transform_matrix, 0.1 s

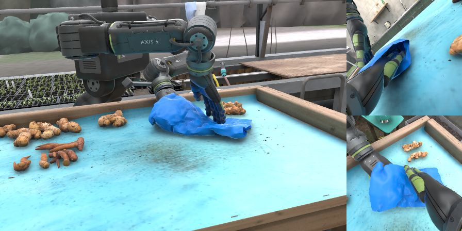R 500 -318 939, -44 -26 -86, 29 86 -41, 28, tips 56 104 74, 27 141 99, 5 154 102, -17 143 100, -40 123 85. L 436 -279 862, 21 -16 -97, -75 60 -26, 32, tips 54 -102 79, 26 -143 97, 4 -155 101, -18 -144 98, -39 -123 85. Camera 843 -971 1181, -48 82 -31, 87 49 -5
right matrix: -0.848 0.291 -0.444 0.500 0.431 0.865 -0.258 -0.318 0.309 -0.410 -0.858 0.939; gripper: 0.028; thumb: 0.056 0.104 0.074; index: 0.027 0.141 0.099; middle: 0.005 0.154 0.102; ring: -0.017 0.143 0.100; little: -0.040 0.123 0.085
left matrix: -0.624 -0.753 0.206 0.436 -0.781 0.605 -0.156 -0.279 -0.007 -0.258 -0.966 0.862; gripper: 0.032; thumb: 0.054 -0.102 0.079; index: 0.026 -0.143 0.097; middle: 0.004 -0.155 0.101; ring: -0.018 -0.144 0.098; little: -0.039 -0.123 0.085

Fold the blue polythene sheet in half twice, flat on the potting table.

right matrix: -0.846 0.285 -0.451 0.499 0.432 0.862 -0.265 -0.318 0.313 -0.420 -0.852 0.936; gripper: 0.029; index: 0.026 0.142 0.099
left matrix: -0.625 -0.759 0.184 0.433 -0.781 0.609 -0.138 -0.276 -0.008 -0.230 -0.973 0.866; gripper: 0.031; thumb: 0.055 -0.102 0.079; index: 0.027 -0.141 0.100; middle: 0.004 -0.154 0.102; ring: -0.018 -0.143 0.099; little: -0.039 -0.122 0.086
